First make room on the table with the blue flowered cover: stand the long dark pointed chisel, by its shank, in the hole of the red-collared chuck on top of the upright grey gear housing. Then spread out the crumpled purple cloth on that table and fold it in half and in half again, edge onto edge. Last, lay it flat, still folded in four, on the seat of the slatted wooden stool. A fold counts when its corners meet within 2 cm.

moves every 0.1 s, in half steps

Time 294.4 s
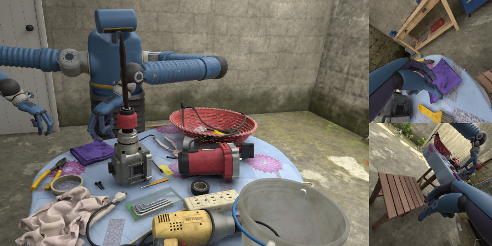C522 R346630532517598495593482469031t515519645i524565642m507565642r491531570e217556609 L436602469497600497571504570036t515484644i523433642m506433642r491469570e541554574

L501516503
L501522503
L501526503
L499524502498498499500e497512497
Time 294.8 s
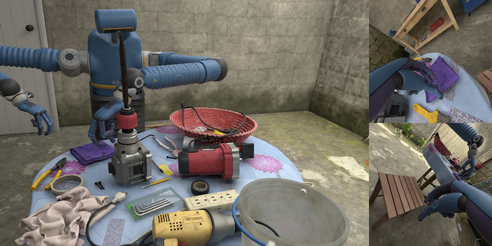C522 R346630532517598495593482469031t515519645i524565642m507565642r491531570e217556609 L436607469497600497572504570036t515484644i523433642m506433642r491469570e541557574

L499518502e495506496
L501510504e497508497
L501506504e494508494
hold
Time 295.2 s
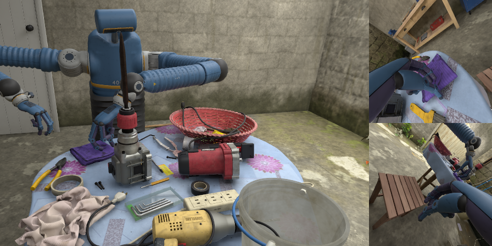C522 R346630532517598495593482469031t515519645i524565642m507565642r491531570e217556609 L436611469497600497571504570036t515484644i523433642m506433642r491469570e541558574

hold
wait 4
L499496502
hold
hold
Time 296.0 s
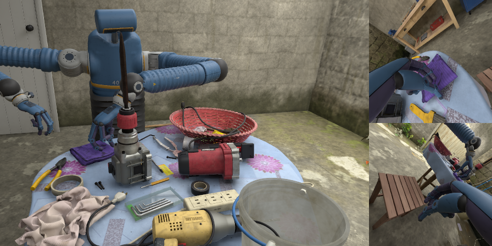C522 R346630532517598495593482469031t515519645i524565642m507565642r491531570e217556609 L436611469497600497571504570036t515484644i523433642m506433642r491469570e541558574

hold
hold
L501500503
hold
L501500503
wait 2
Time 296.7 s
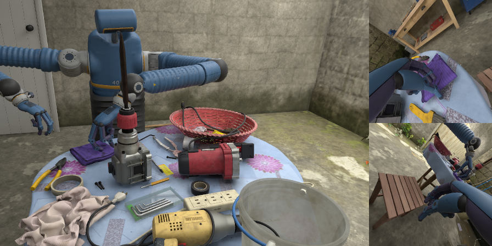C522 R346630532517598495593482469031t515519645i524565642m507565642r491531570e217556609 L436611469497600497571504570036t515484644i523433642m506433642r491469570e541558574

Lt500497500i501502500m500504500
Lt500495500i500504500m500505500
Lt500495500m500505500
Lt500495500i500504500m500505500
L501500503t500495500i500504500m500505500
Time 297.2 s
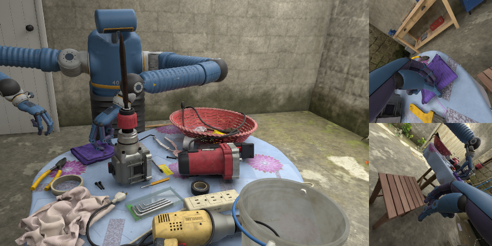C522 R346630532517598495593482469031t515519645i524565642m507565642r491531570e217556609 L436611469497600496571504570025t515478644i523437642m506438642r491469570e541558574

Lt500495500i500504501m500505500
L501502503t500495500i500504501m500505500
Lt500496500i500505500m500505500
Lt500496500i500506500m500505500
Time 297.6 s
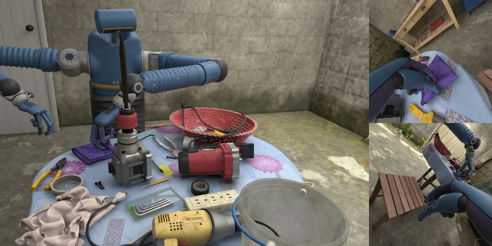C522 R346630532517598495593482469031t515519645i524565642m507565642r491531570e217556609 L435611469497600496571505570014t515473644i523443642m506444642r491469570e541558574

Lt500496500i500505500m500505500
Lt500496499i500505500m500505500
Li500506500m500505500
Lt500496500i500506500m500506500
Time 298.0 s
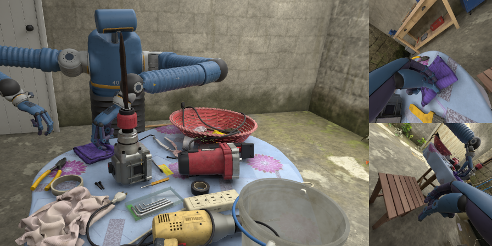C522 R346630532517598495593482469031t515519645i524565642m507565642r491531570e217556609 L435611469497600496571505570007t515470644i524448643m507448643r491469570e541558574

L503502503t500498500i500502499m500502499
Lt501492500i499504498m499504498r500500499
Lt501486499i498505497m499506496r500500496
Lt501483499i498507497m499507496
Lr500500496
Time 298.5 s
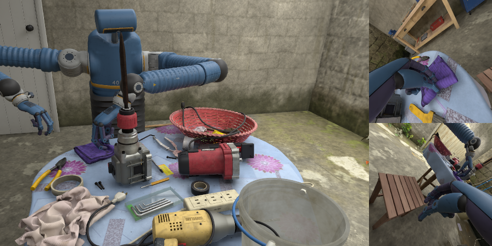C522 R346630532517598495593482469031t515519645i524565642m507565642r491531570e217556609 L435611469497600496571505570005t514469644i523449642m506449642r491469567e541558574

L502500501m500507497r500499496
hold
Lr500499497
Lr500499497
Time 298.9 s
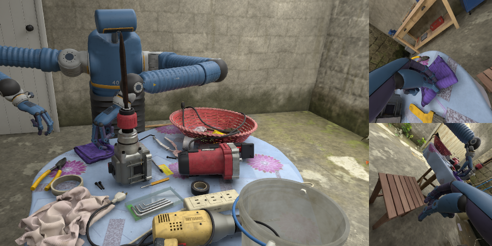C522 R346630532517598495593482469031t515519645i524565642m507565642r491531570e217556609 L435611469497600497571505570004t514469644i524449642m506449642r491468563e541558574

Lr500499497
L499494502r500499497
L500490500r500499498
L497482497r500498498
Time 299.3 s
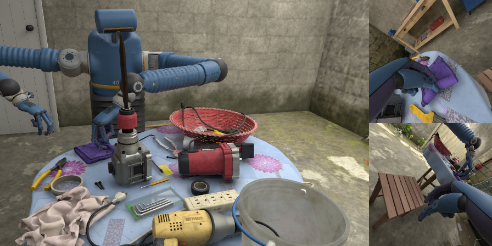C522 R346630532517598495593482469031t515519645i524565642m507565642r491531570e217556609 L435610469497600497571504570004t514469644i524449642m506449642r491466559e541558573

L493470495
L490458492
L488452487
L483450483e469480480
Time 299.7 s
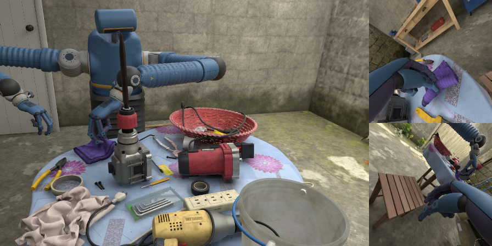C522 R346630532517598495593482469031t515519645i524565642m507565642r491531570e217556609 L434605467497600497571504570004t514469644i524449642m506449642r491465558e538555572

L477448481e465478479
L475448482e463482478
L476448483e463484478
L478448490e466480481
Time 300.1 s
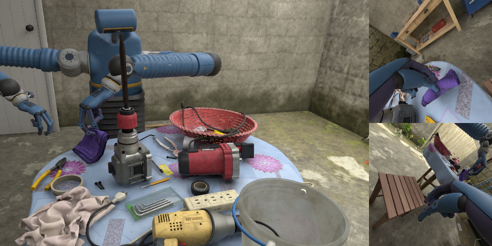C522 R346630532517598495593482469031t515519645i524565642m507565642r491531570e217556609 L428593462497600497571504570004t514469644i524449642m506449642r491465558e532550568

L481450500e473482486
L482448508e481478493
L485450512
L487460512
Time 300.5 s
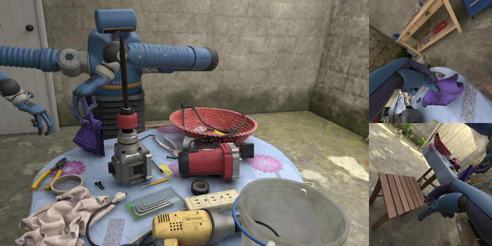C522 R346630532517598495593482469031t515519645i524565642m507565642r491531570e217556609 L424583463497600497571504570004t514469644i524449642m506449642r491465558e528544567

L492470510
L495482507
L499490504
hold
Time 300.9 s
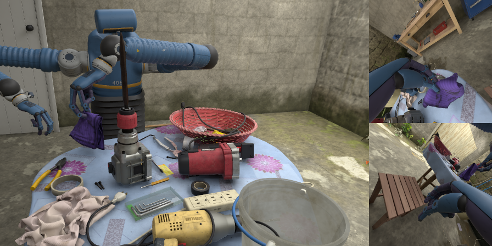C522 R346630532517598495593482469031t515519645i524565642m507565642r491531570e217556609 L422579464497600497571504570004t514469644i524449642m506449642r491465558e528542567

hold
hold
hold
hold
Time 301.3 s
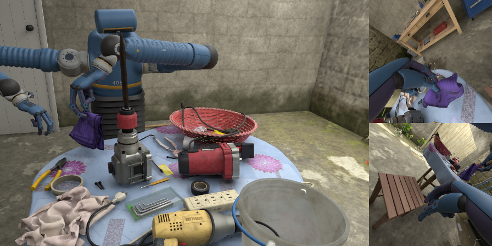C522 R346630532517598495593482469031t515519645i524565642m507565642r491531570e217556609 L422579464497600497571504570004t514469644i524449642m506449642r491465558e528542567

hold
hold
hold
hold
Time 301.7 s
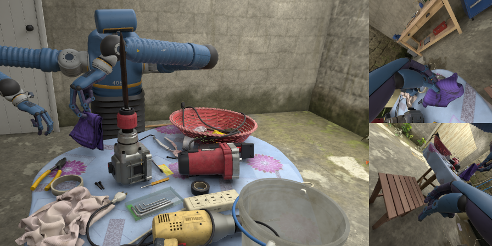C522 R346630532517598495593482469031t515519645i524565642m507565642r491531570e217556609 L422579464497600497571504570004t514469644i524449642m506449642r491465558e528542567

hold
hold
hold
hold
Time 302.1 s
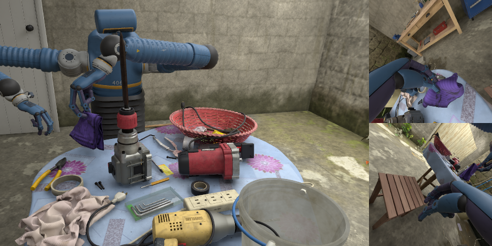C522 R346630532517598495593482469031t515519645i524565642m507565642r491531570e217556609 L422579464497600497571504570004t514469644i524449642m506449642r491465558e528542567

hold
hold
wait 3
L498496512
L492496523499502502500
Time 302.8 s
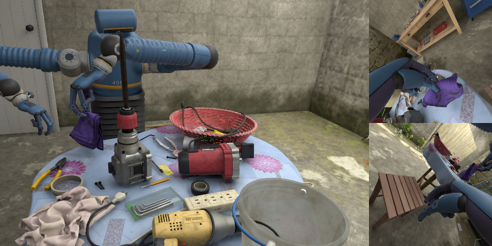C522 R346630532517598495593482469031t515519645i524565642m507565642r491531570e217556609 L422579465497600497571504570004t514469644i524449642m506449642r491465558e528542567

L486496538e507498505
L481496553499502504500e512494509
L472494571497502503500e519496513
L466496583497502503500e517494512
